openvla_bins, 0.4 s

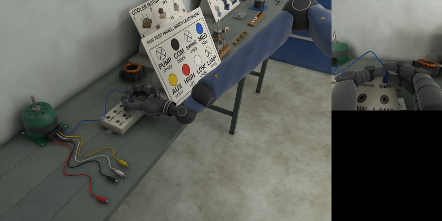R -153 -64 1128, -85 -29 45, 53 -56 64, 0, tips 0 -14 159, 15 3 159, -15 11 160. Base. Camera 725, -1 -77 -63

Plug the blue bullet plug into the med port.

128 128 128 128 128 128 37 128 119 130 128 138 129 128 136 129 128 128 128
